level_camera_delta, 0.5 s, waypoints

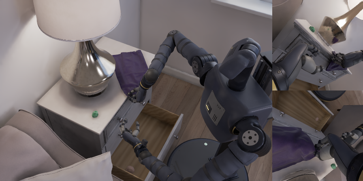R -25 1265 1074, -79 51 33, 30 80 -53, 0, tips 14 37 124, 24 50 125, 7 53 125, -10 40 64, -22 39 58. L -16 1304 911, 14 4 99, 99 7 -15, 44, tips 15 -17 124, 24 -77 125, 6 -76 125, -10 -41 66, -22 -39 60. Camera 2007, 1 75 66, 100 -1 0

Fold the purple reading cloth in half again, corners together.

R502496499500500500500t502508497i499497499m500496498r500500499l500501499 L500500500500500500501t500501500m500500500r500501500l500500500
